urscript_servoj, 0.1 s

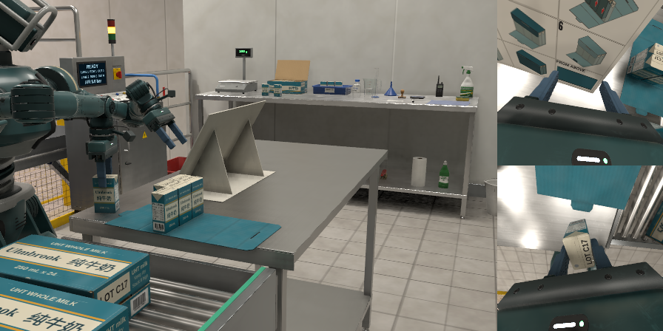R joints 98 32 -100 122 -87 82 85, 346 -79 90, 0 0 -100, 7 -100 0, 40. L joints 60 48 -53 127 48 -91 -126, 488 169 158, 63 -11 -77, -17 -99 0, 78. Torso joints 430. Base. Camera 945 -1456 471, -13 96 -23, 99 14 0
servoj([1.7122, 0.5570, -1.7422, 2.1251, -1.5176, 1.4247, 1.4836]) # right
rq_move(162) # right
servoj([1.0492, 0.8339, -0.9256, 2.2133, 0.8305, -1.5815, -2.2005]) # left
rq_move(74) # left
set_torso([0.430])
set_base([0.000, 0.000, 0.0000])

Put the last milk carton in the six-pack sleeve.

servoj([1.7277, 0.5590, -1.7264, 2.1262, -1.4942, 1.4387, 1.4816]) # right
rq_move(171) # right
servoj([1.0486, 0.8349, -0.9248, 2.2144, 0.8311, -1.5807, -2.1998]) # left
set_base([0.000, 0.000, 0.0001])
